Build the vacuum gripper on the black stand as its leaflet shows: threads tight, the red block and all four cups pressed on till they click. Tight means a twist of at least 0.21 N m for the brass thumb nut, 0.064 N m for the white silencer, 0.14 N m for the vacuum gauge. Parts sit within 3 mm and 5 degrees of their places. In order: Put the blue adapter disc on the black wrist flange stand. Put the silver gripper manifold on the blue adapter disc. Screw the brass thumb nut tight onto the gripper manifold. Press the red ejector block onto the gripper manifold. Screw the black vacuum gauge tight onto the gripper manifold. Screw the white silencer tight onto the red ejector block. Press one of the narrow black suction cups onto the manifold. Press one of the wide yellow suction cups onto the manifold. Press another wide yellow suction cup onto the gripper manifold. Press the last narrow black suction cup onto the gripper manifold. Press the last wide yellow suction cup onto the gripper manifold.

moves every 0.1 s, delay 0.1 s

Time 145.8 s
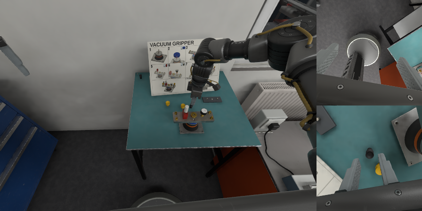C550 R549641371500600500476500403033e587541332 L410551307500600500574500568110e376480253

R499522499
R500527499
R500522500
R500513500500500500500
hold
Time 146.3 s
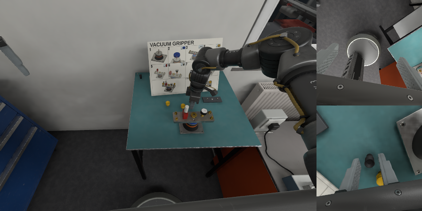C550 R548650371500600500476500403033e585547333 L410551307500600500574500568110e376480252

hold
R500499500
hold
R500500500500500500497
R500500500500500500496
hold
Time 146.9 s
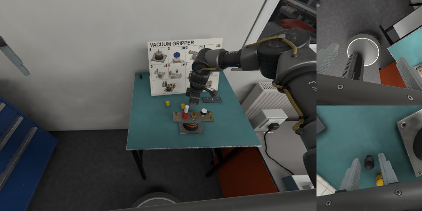C550 R548651371500600500476500403033e585548333 L410551307500600500574500568110e376480252

R500500500500500500497
hold
R500500500500500500497
hold
R500499500500500500497
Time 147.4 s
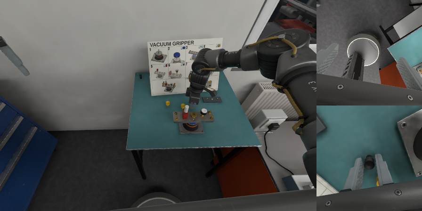C550 R548651371500600500476500403023e585549333 L410551307500600500574500568110e376480253

Re498495501
R500500500500500500497
hold
R500500499500500500497
R500500500
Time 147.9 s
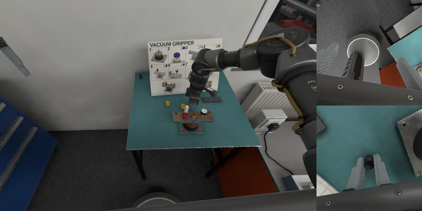C550 R548651371500600500476500403017e584548333 L410552307500600500574500567110e376480253

hold
R500494499500500500497
R501482498
R503470494
R507462486500499500500
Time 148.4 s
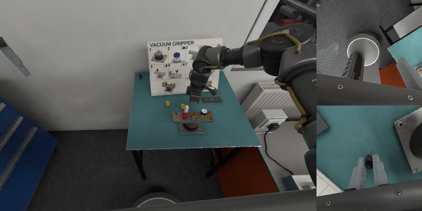C551 R549645370500600500476500403014e586543332 L410552307500600500574500568110e376480252

R510459479500498500500
R513458474500497500500
R514459470499497500500
R515460468499497500500e528469483
R516463466499497500500e528471481
